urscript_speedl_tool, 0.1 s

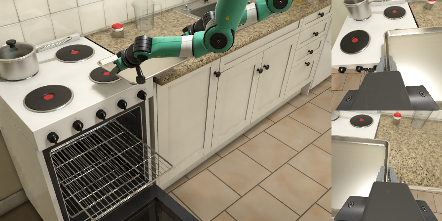R 40 612 1287, -52 67 54, 72 1 69, 12. L -194 610 1071, -51 67 55, 72 -1 69, 12. Base. Camera 1643, 0 59 81, 100 0 0

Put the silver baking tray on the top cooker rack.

speedl(in_tool([0.000, 0.000, 0.000, 0.00, 0.00, 0.00]), a=5) # right
rq_move(255) # right
speedl(in_tool([0.000, 0.000, 0.000, 0.00, 0.00, 0.00]), a=5) # left
rq_move(255) # left
set_base([-0.194, 0.246, -0.03])
